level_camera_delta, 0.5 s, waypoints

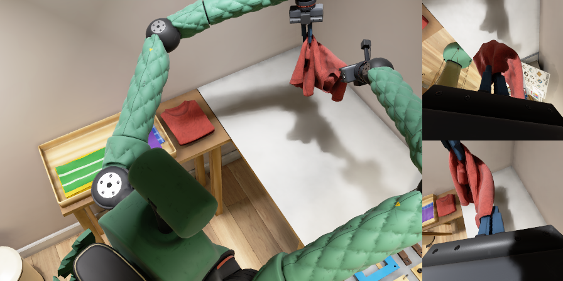R 413 1125 1071, -22 68 70, 95 -1 30, 3. L 303 1109 1212, 13 95 -28, 97 -19 -18, 7. Base. Camera 1620, -3 82 57, 100 4 0

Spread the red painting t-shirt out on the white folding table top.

R501474481469490488501 L505531490484477502498 B500500500
